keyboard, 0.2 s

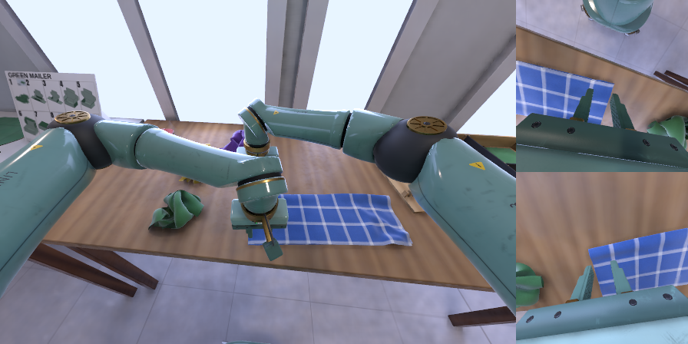R -1 410 359, 1 100 -8, 100 0 3, 32. L 3 412 199, 0 100 7, -100 0 -2, 32. Base. Head 5 45. Camera 494, 0 71 71, 100 0 0

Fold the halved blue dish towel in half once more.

B 9 17 0.0
